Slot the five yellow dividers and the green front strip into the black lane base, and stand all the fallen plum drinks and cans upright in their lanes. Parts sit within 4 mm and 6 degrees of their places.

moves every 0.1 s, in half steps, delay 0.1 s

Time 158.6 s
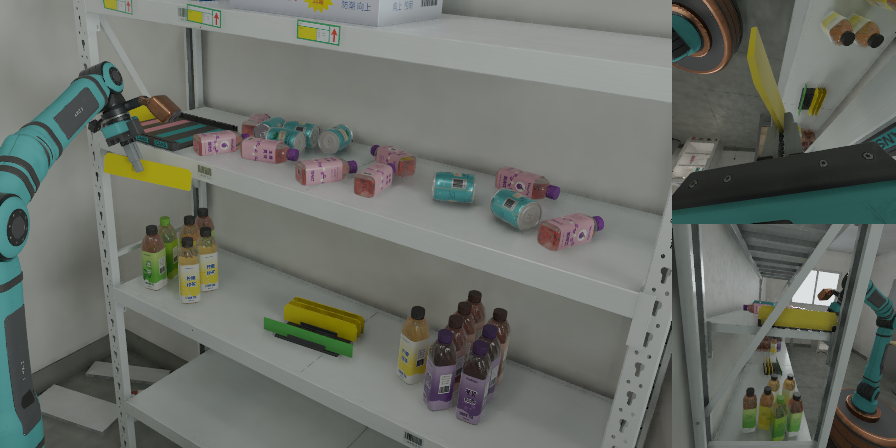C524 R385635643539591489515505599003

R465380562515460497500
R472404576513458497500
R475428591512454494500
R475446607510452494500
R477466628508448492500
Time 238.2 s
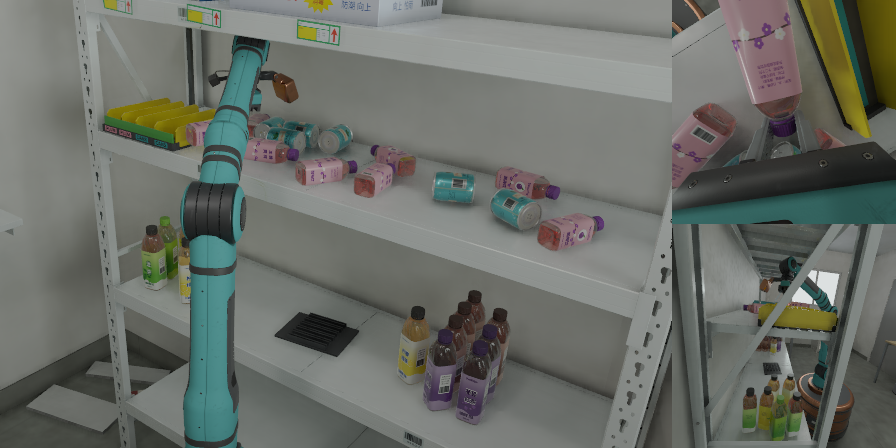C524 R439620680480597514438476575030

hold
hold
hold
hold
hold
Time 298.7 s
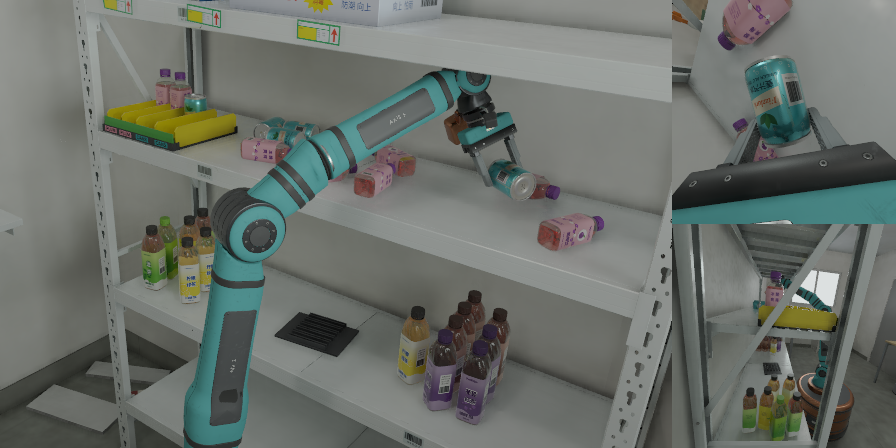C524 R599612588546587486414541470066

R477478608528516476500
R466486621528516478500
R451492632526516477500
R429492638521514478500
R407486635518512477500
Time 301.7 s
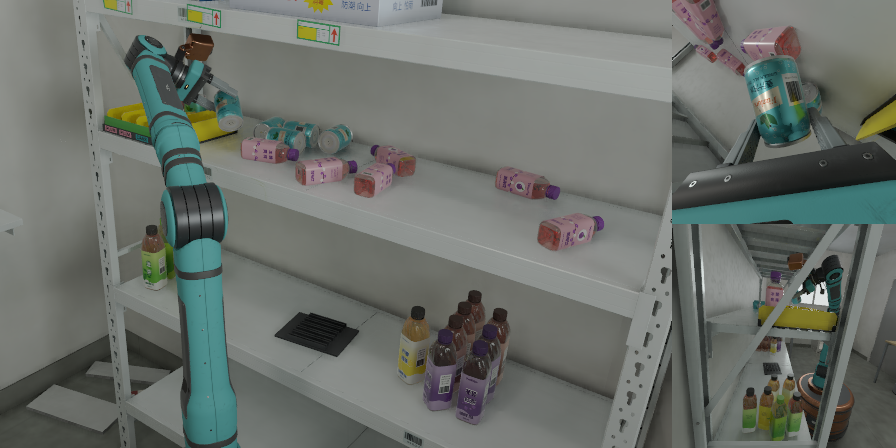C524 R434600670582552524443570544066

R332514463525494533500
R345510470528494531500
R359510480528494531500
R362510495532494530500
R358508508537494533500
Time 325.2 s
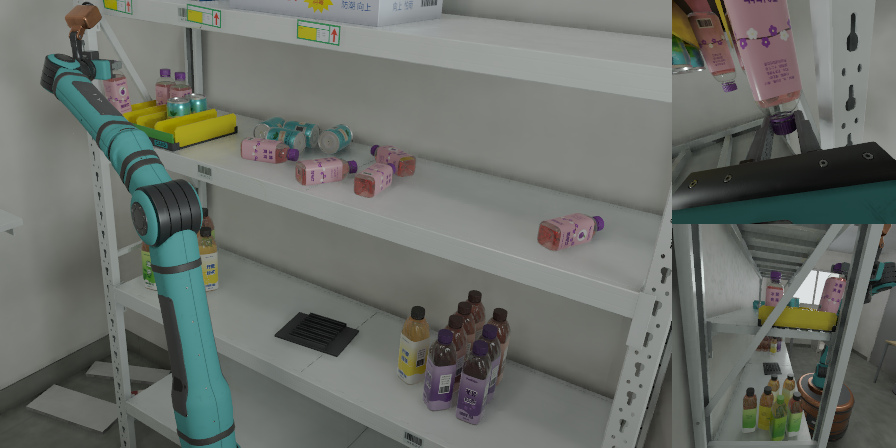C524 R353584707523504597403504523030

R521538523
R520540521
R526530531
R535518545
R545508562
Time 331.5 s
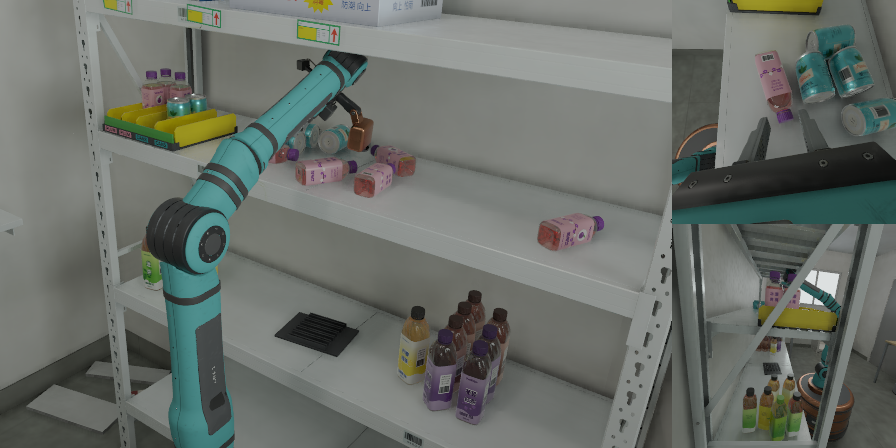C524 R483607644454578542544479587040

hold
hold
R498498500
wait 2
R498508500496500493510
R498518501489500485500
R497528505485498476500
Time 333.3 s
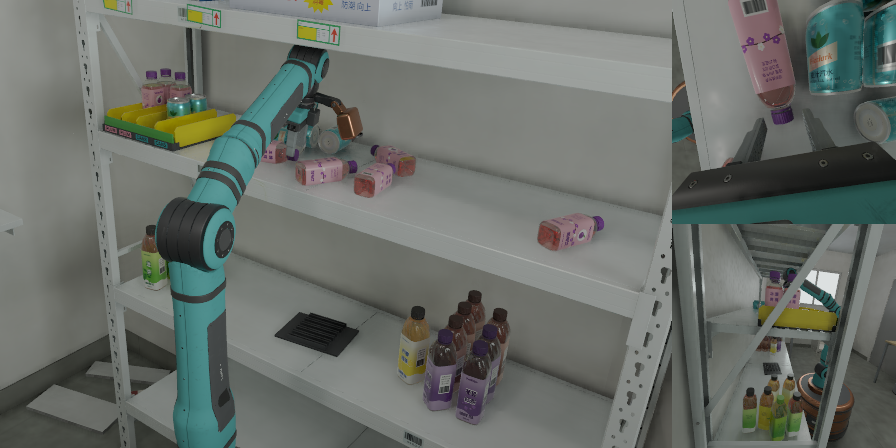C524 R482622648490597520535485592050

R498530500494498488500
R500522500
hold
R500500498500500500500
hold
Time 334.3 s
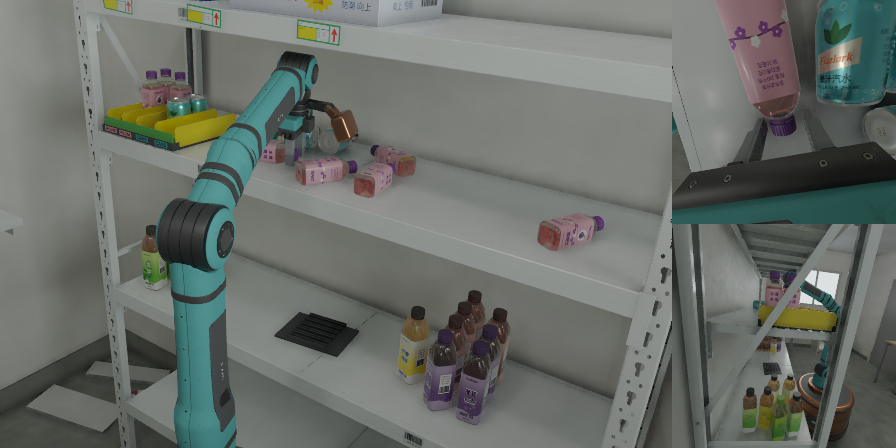C524 R482628649498599515533486593038

R500498498500500500470
hold
hold
R499490498
R500478500
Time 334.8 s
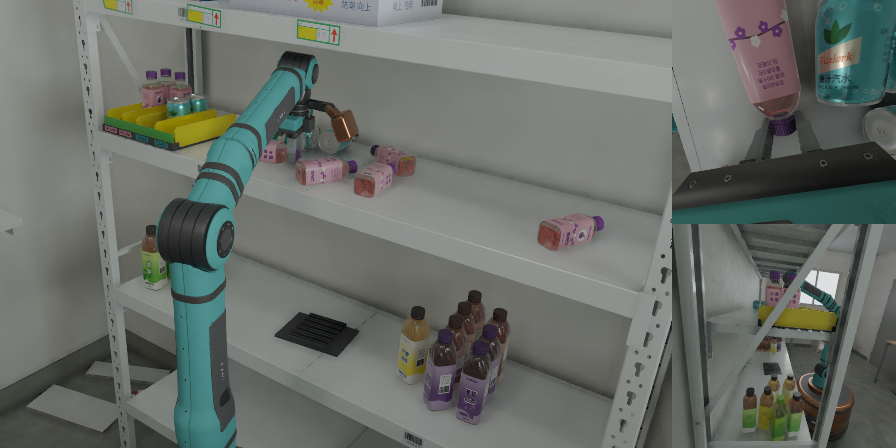C524 R482628649498599515533486593030

R494464507505496497500
R488452518514488493500
R480450526521482490500
R475456529525478487500
R478468526521482490500
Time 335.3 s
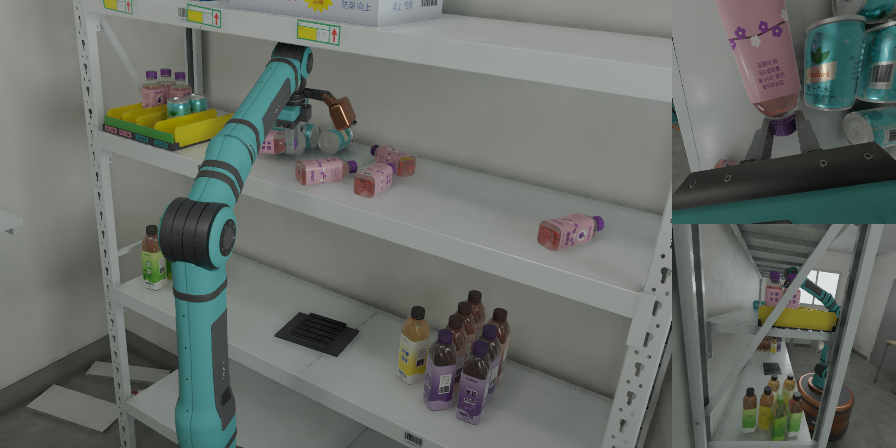C524 R480621652502598522526478594030

R486480515513488495500
hold
hold
hold
hold
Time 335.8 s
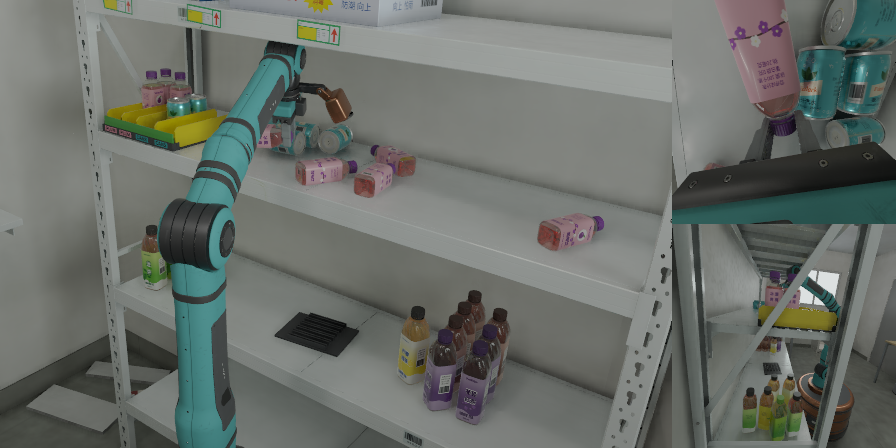C524 R478618655504596529519471594030

hold
R490490508507494497500
R481482520514486493500
R466478533521476488500
R453476545526470485500
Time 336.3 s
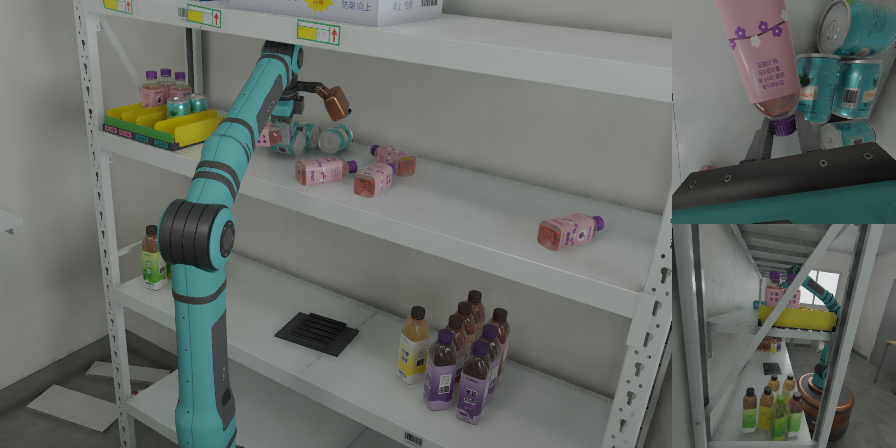C524 R476617657505594533513466593030

R441480552528466484500
R430484556526464484500
R418488553524462485500
R405490546522462487500
R393490529519462488500
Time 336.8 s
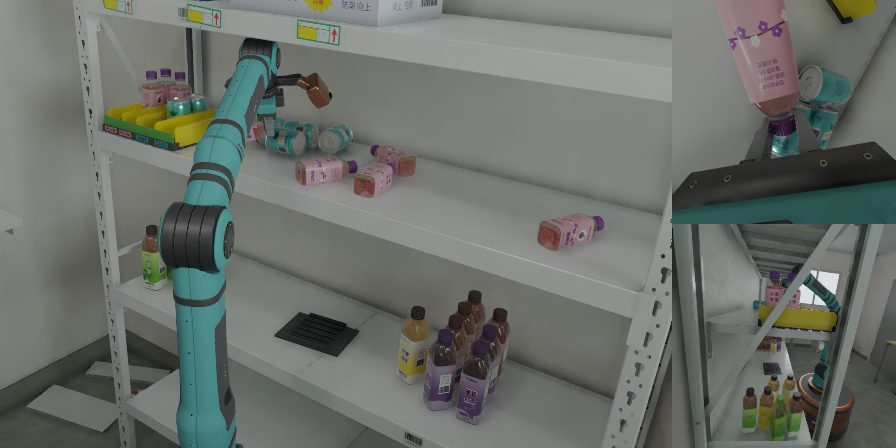C524 R462614669506586550485451586030

R383490510515462489500
R377490490509462488500
R378490478505462489500
R382492467499462487500
R388494462495464487500
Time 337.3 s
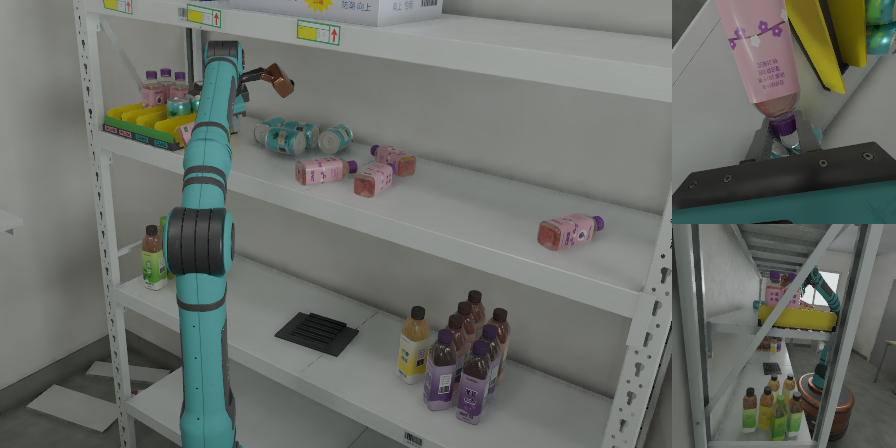C524 R438613670499582558458447574030

R390492462490466483500
R389488466488468481500
R383484475487468476500
R374480487488468471500
R360482511491470467500
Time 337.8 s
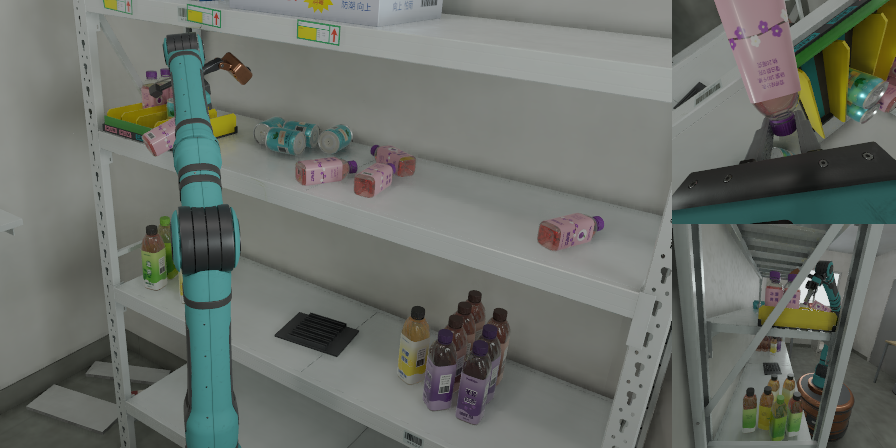C524 R415611663499586552434461564030

R351488531492474463500
R344494544496478462500
R341498547499482461500
R343494540505486462500
R353484534509488463500
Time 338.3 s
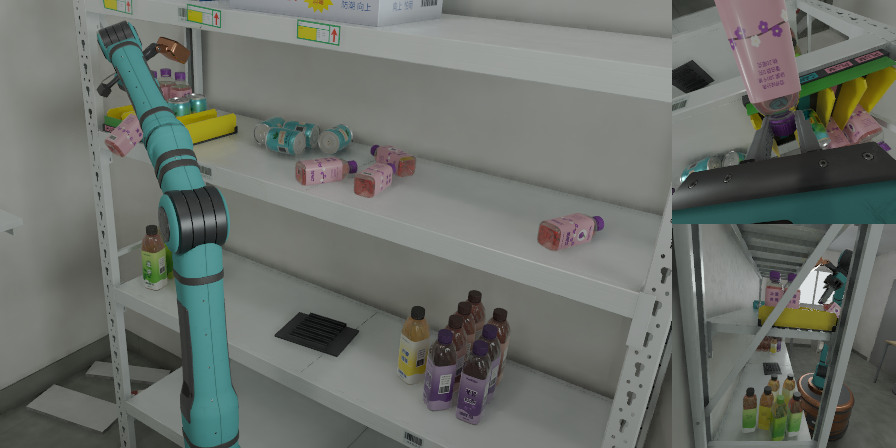C524 R383609671515585550416484552030

R373466524514492466500
R397448517519494472500
R424434509524498477500
R448428504525500479500
R470440505527500482500
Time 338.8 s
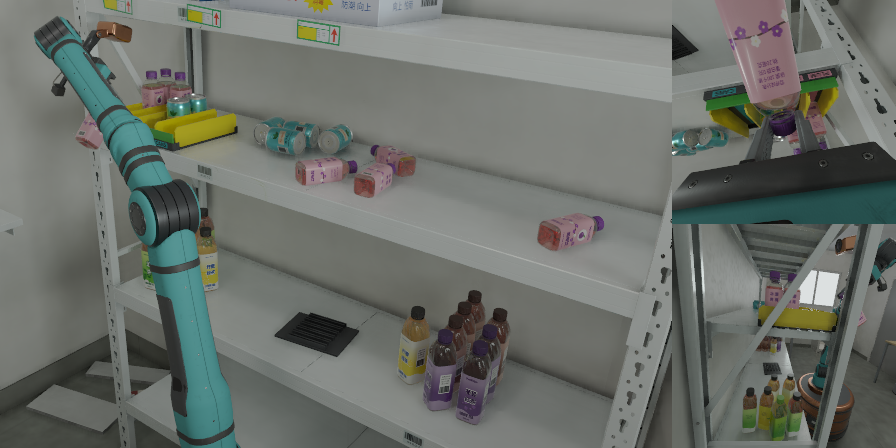C524 R360601676531573561412498547030

R488458509524500485500
hold
hold
R500494498
hold
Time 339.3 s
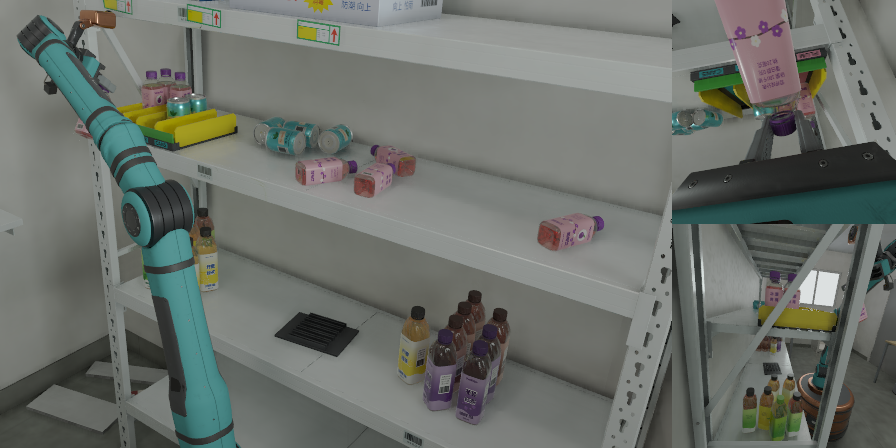C524 R357595677537562570412499547030

hold
hold
hold
R503496497
R505496495
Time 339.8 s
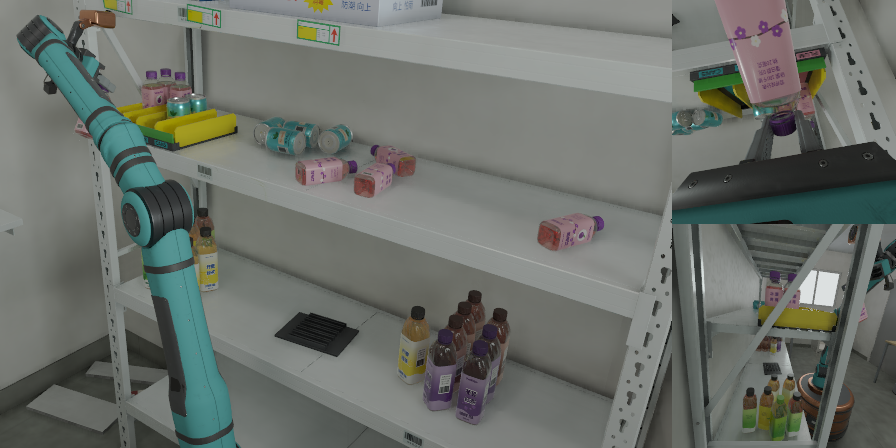C524 R357594677536562570412499547030

hold
hold
hold
hold
R503488503507500496500
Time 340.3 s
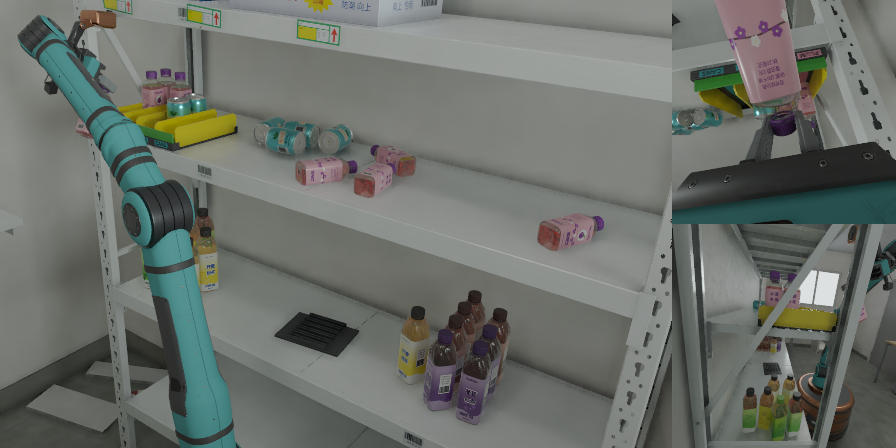C524 R357594677536562570412499547030

R505482513517500490500
R509474523528498484500
R510468529537498480500
R511464533542498477500
R510462535545498475500
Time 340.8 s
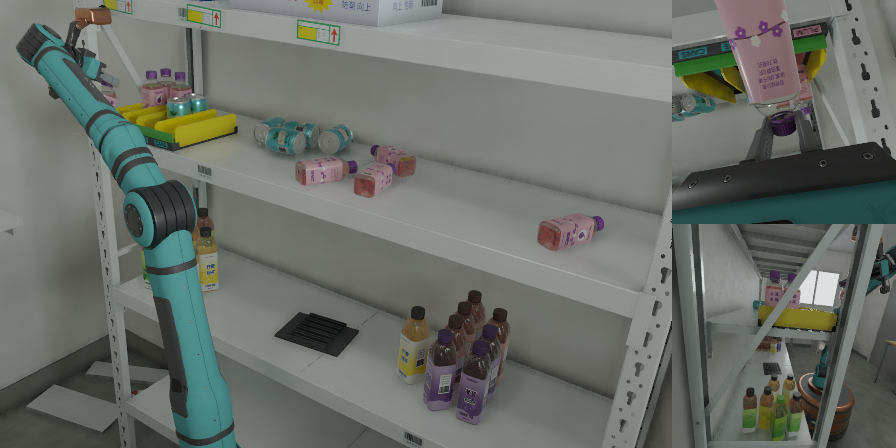C524 R359591682541546579411500547030

R512462536545498473500
R515462534545498475500
R519464535542498477500
R521470542537498480500
R530484550529500482500
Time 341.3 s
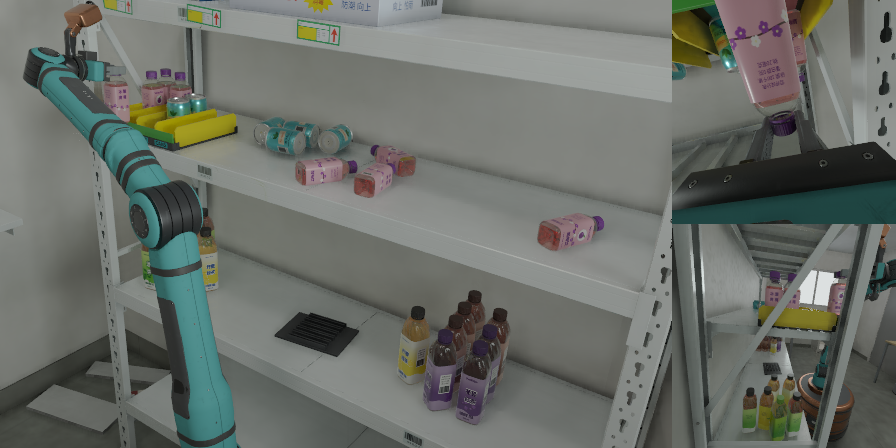C524 R361583690546511588411501546030

R537496554519500488500
R536514547
R530526538
R524536528498500501500
R523540526495500505500
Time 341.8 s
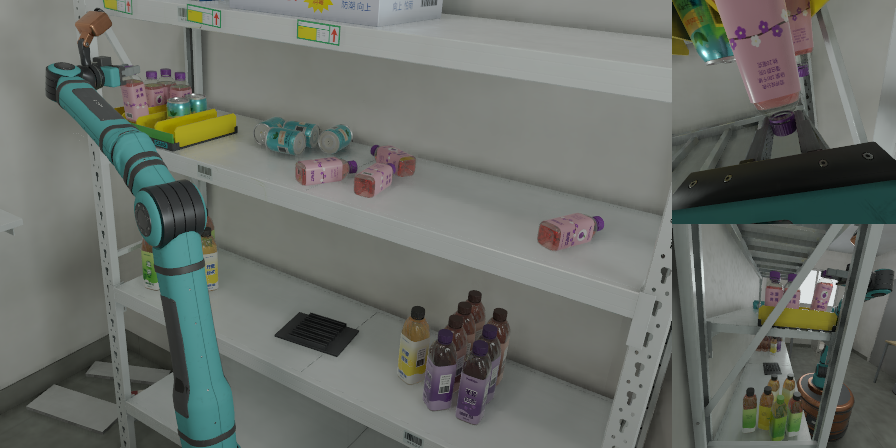C524 R368586701546498589411502546030

R528536531493500504500
R534528539493500504500
R541514553
R547504562
R554498570500500502500
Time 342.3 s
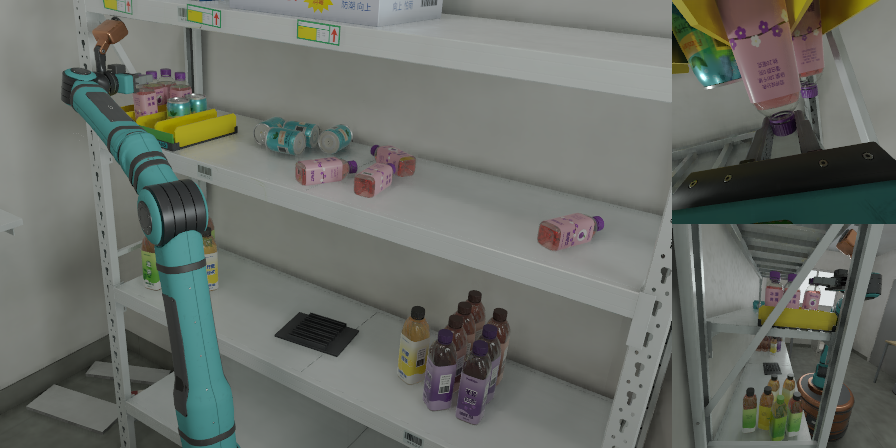C524 R374592710546504589411501546030

R554498568498500501500
R550498561495500503500
R541500553493500504500
R528504537
R519506523497500503500
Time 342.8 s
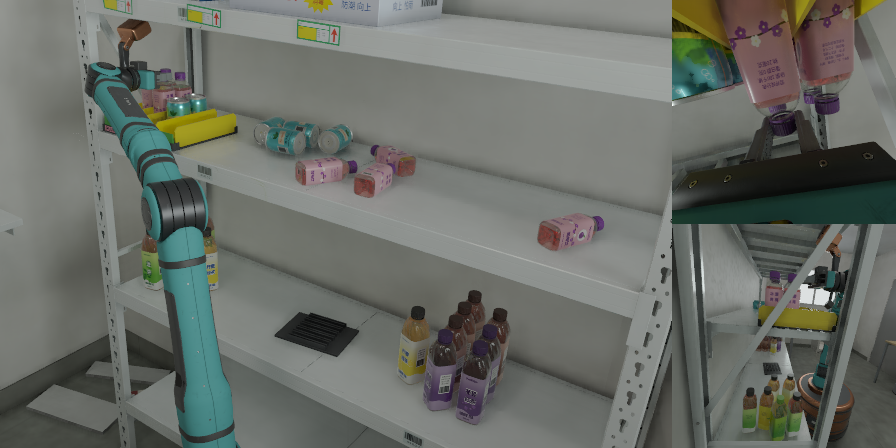C524 R384593724546508589411501546030

hold
hold
R502498499
R503498497502500499500
hold
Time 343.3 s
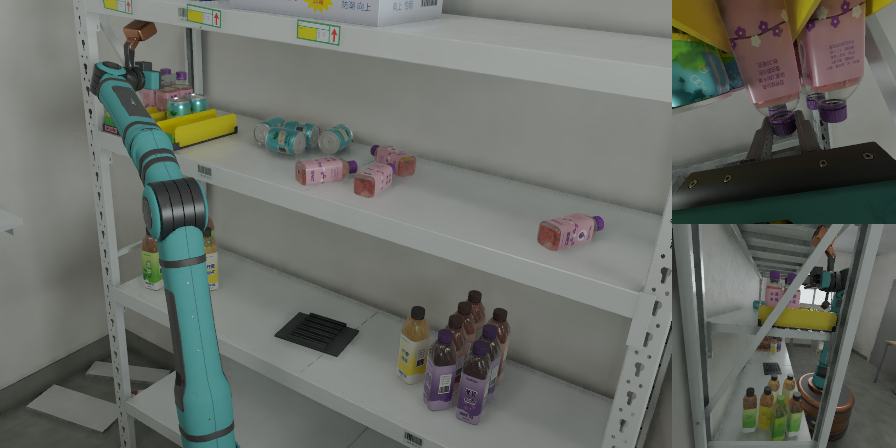C524 R385594726546509589411500546030

hold
hold
R502498499500500500515
R502498499500500500511
hold
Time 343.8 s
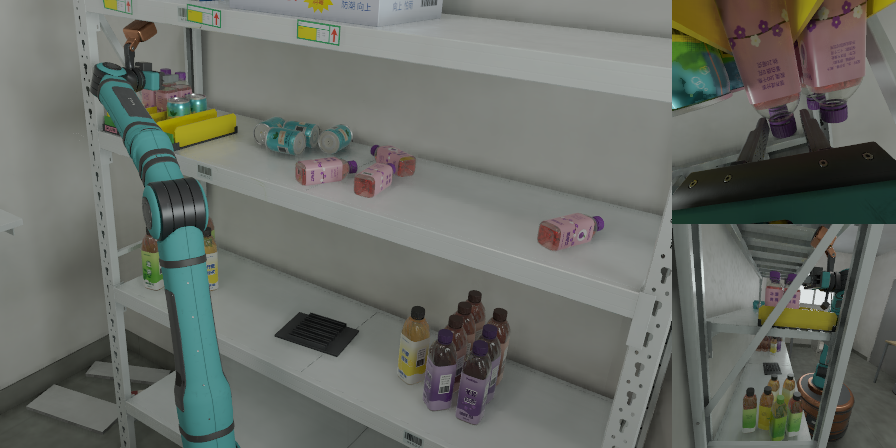C524 R386595726546509589411500546045

hold
R495496487
R486496470
R478496454
R472496442
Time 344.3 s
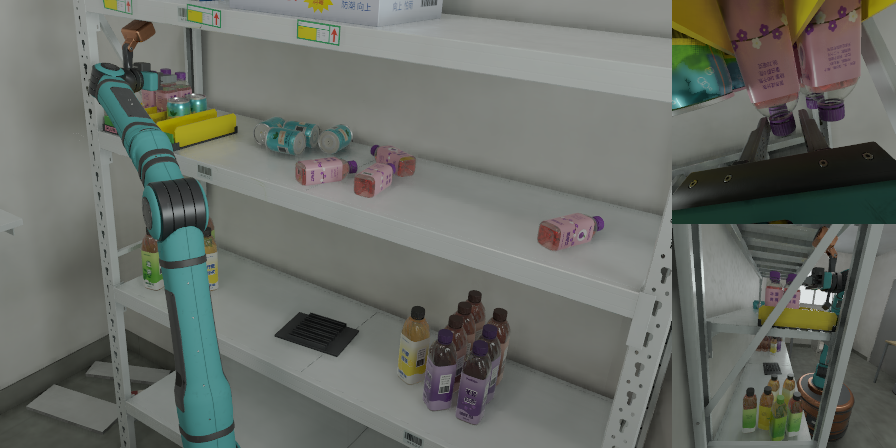C524 R384595724545509589411500546041

R481498440499500498500
R498500446493502496500
R527506455485502493500
R558508464478504489500
R584508466471504483500
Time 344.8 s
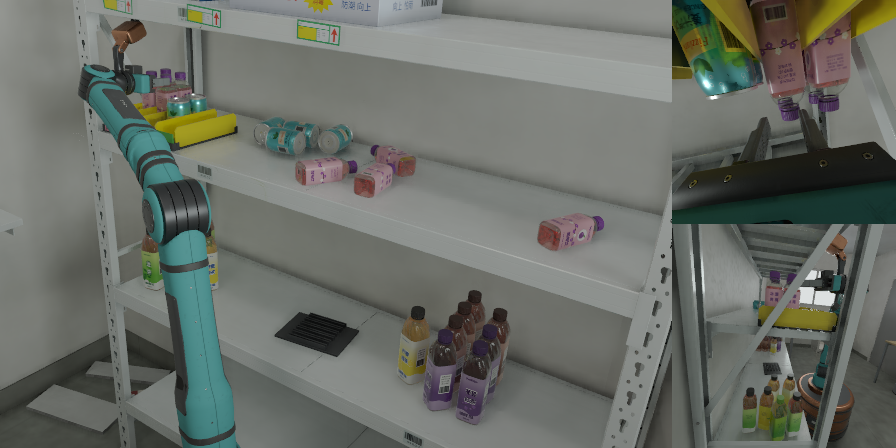C524 R383595714547511588411505546041

R600504466466504478500
R614500461461502475500
R623498457457498472500
R630500452454494469500
R633504447450490466500
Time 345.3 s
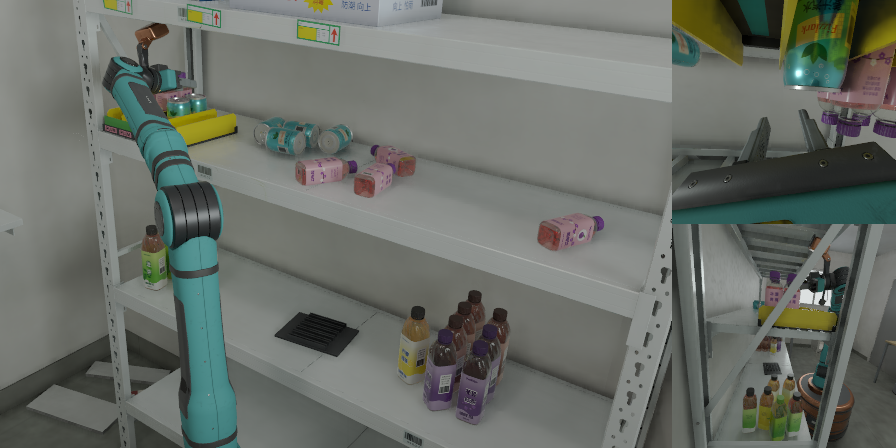C524 R406597707551525582415533542041

R631510440449486464500
R626518435447482463500
R617520430446476465500
R609522427448472466500
R602518423450470466500
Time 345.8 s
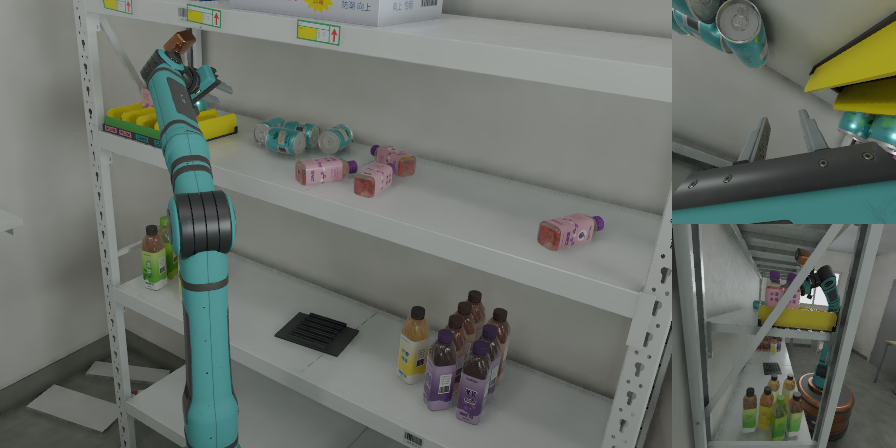C524 R432600695550542576425565513041

R599516420450466466500
R593512417452464468500
R586508411456460469500
R574502410462460471500
R561496415469464474500
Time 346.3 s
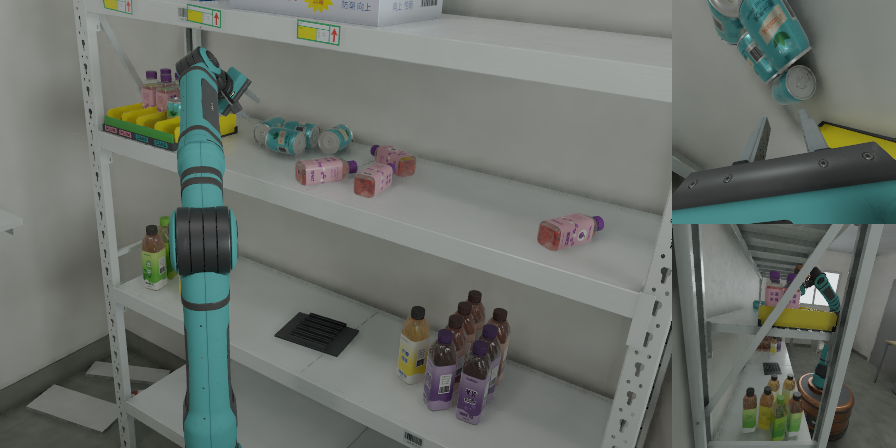C524 R452604678543555571446579471041

R545490428476470480500
R533490446483476484500
R521490462490484490500
hold
hold
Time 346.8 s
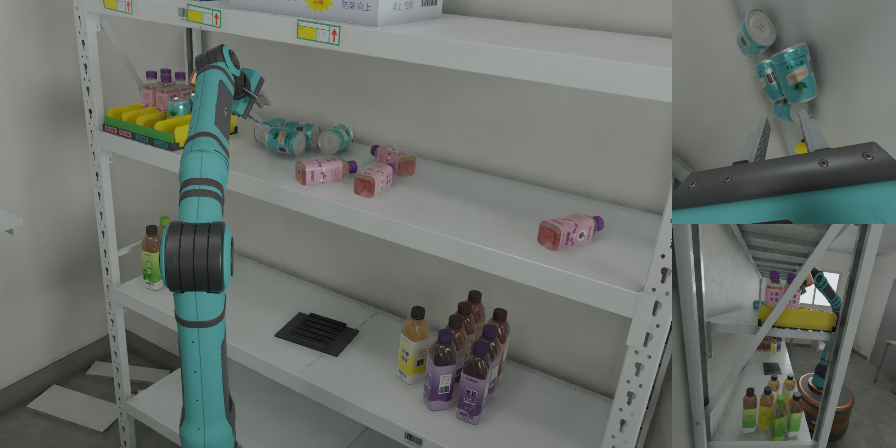C524 R460603666537560571465580451041

R501496496
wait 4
R499498498
R497498497
hold
hold
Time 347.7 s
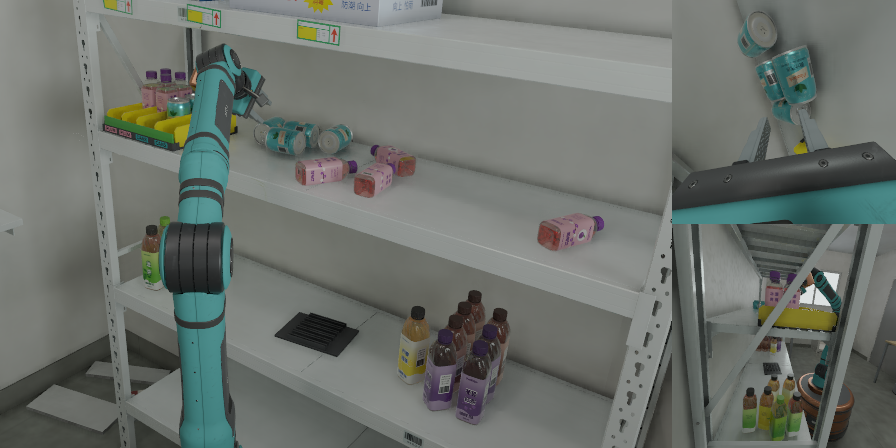C524 R461602665537560571465579450041

hold
R500498498500500500534
hold
hold
hold
R500498498498500500500
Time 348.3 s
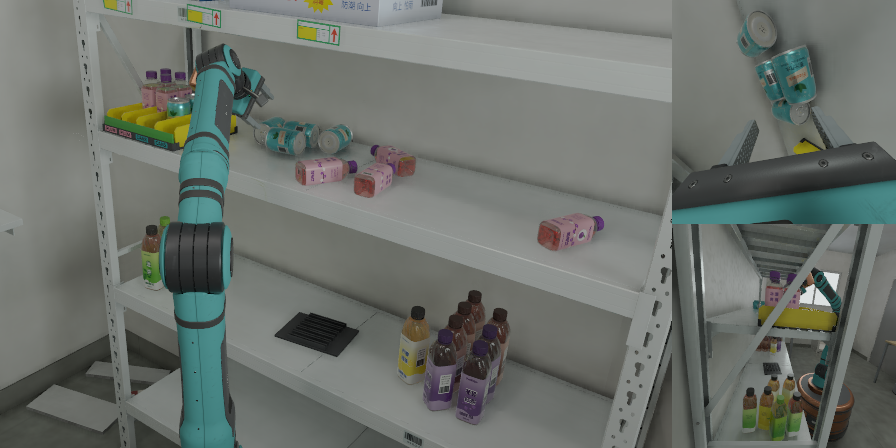C524 R460602665537560571465579450075

R503508503491500502500
R508518510483500502500
R512530519477500503500
R512538521470500503500
R513540522468502505500
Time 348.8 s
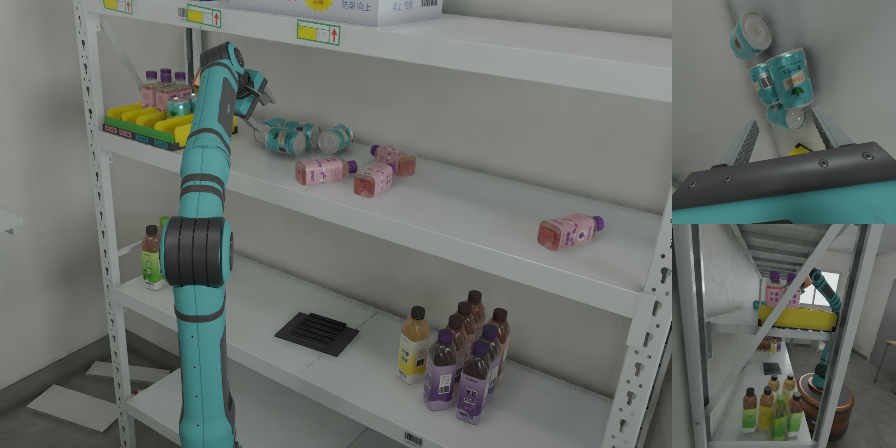C524 R462606668536567565464574443075

R514538520468502505500
R516538520468502505500
R518538521468500505500
R518538519470500505500
R517538516472502504500
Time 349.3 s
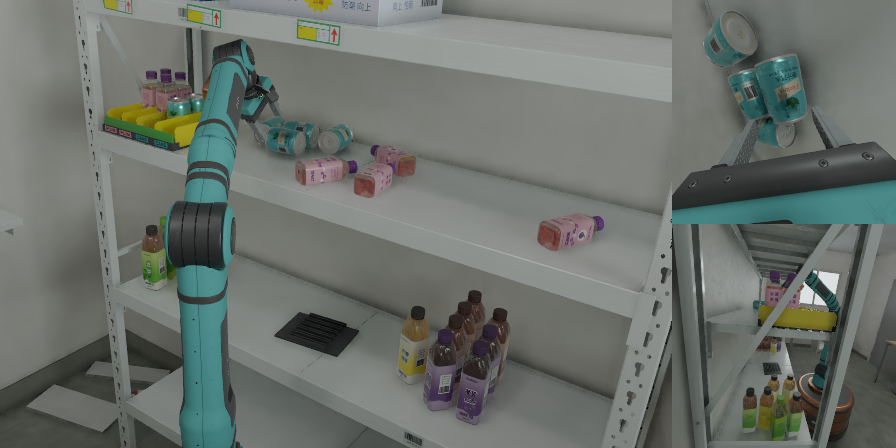C524 R465615673534582547461557428075

R515538514475502502500
R514538509479502503500
R514536509485500503500
R513530507
R507518504
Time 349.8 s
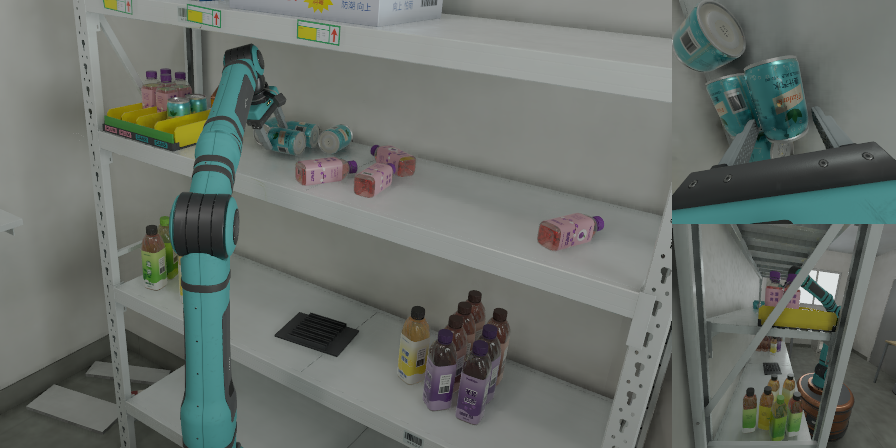C524 R468623676532589533460545420075

hold
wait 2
R500498498
hold
R500498498500500500460
R500498498500500500460
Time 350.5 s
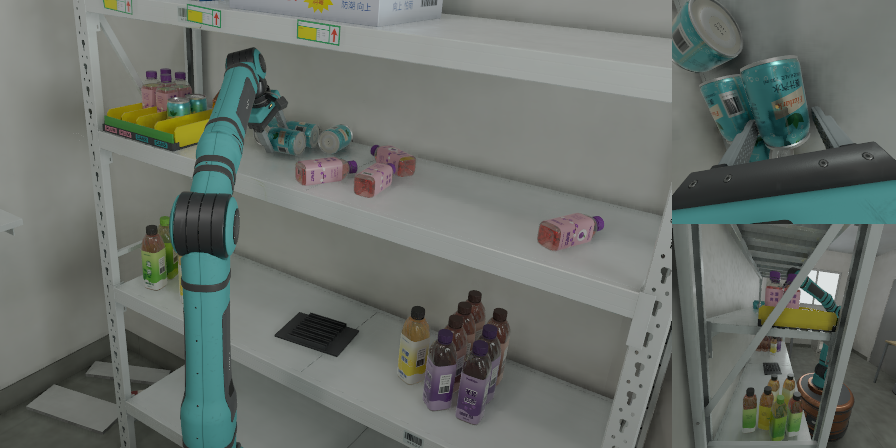C524 R469625677532589533460544420075

R500498498500500500460
R500498498500500500490
R500492498500500500490
R500480498500500500490
R501466496502504499500
